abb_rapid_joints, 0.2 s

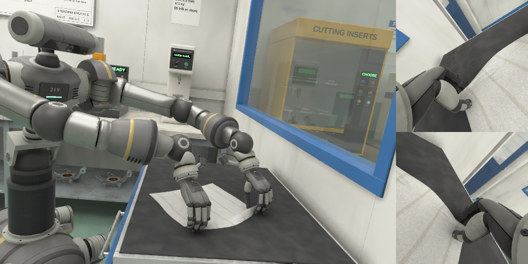R joints 99 -12 -94 47 -135 73 -99, 741 139 15, 1 0 -100, 97 -22 1, 19, tips 12 21 105, 18 52 106, 4 53 106, -10 54 102, -24 54 92. L joints 96 47 -86 60 85 -43 0, 788 344 15, 1 0 -100, -98 22 -1, 19, tips 12 -20 104, 18 -52 105, 3 -51 105, -10 -54 102, -23 -59 92. Torso joints 191. Camera 1139 -380 383, -63 75 -20, 75 65 12
T_ROB_R: MoveAbsJ [99.0,-11.6,-93.6,47.3,-134.6,72.9,-98.6], vmax, fine, tool0;
T_ROB_R: g_MoveTo 18.5;
T_ROB_R: Set_thumb [12.2,21.2,104.6];
T_ROB_R: Set_index [17.6,51.7,105.7];
T_ROB_R: Set_middle [3.5,53.0,105.5];
T_ROB_R: Set_ring [-10.4,53.8,102.3];
T_ROB_R: Set_little [-23.7,54.4,91.8];
T_ROB_L: MoveAbsJ [96.2,46.8,-85.6,59.6,84.5,-43.0,0.2], vmax, fine, tool0;
T_ROB_L: g_MoveTo 19.4;
T_ROB_L: Set_thumb [11.9,-19.7,104.2];
T_ROB_L: Set_index [17.6,-52.4,105.4];
T_ROB_L: Set_middle [3.4,-51.0,105.3];
T_ROB_L: Set_ring [-10.4,-53.6,102.2];
T_ROB_L: Set_little [-22.9,-58.9,92.0];
Set_torso [191.4];

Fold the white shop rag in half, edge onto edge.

T_ROB_R: MoveAbsJ [98.9,-11.4,-93.9,48.2,-134.9,73.2,-97.9], vmax, fine, tool0;
T_ROB_R: g_MoveTo 10.0;
T_ROB_R: Set_thumb [12.2,26.2,104.6];
T_ROB_R: Set_index [17.6,45.7,105.7];
T_ROB_R: Set_middle [3.5,47.0,105.5];
T_ROB_R: Set_ring [-10.4,48.8,102.3];
T_ROB_R: Set_little [-22.7,48.4,91.8];
T_ROB_L: MoveAbsJ [96.0,47.3,-85.7,60.5,84.2,-42.5,0.7], vmax, fine, tool0;
T_ROB_L: g_MoveTo 11.0;
T_ROB_L: Set_thumb [12.1,-23.7,104.5];
T_ROB_L: Set_index [17.6,-47.6,105.5];
T_ROB_L: Set_middle [3.4,-46.0,105.3];
T_ROB_L: Set_ring [-10.4,-48.5,102.3];
T_ROB_L: Set_little [-22.9,-53.9,92.0];
Set_torso [190.5];
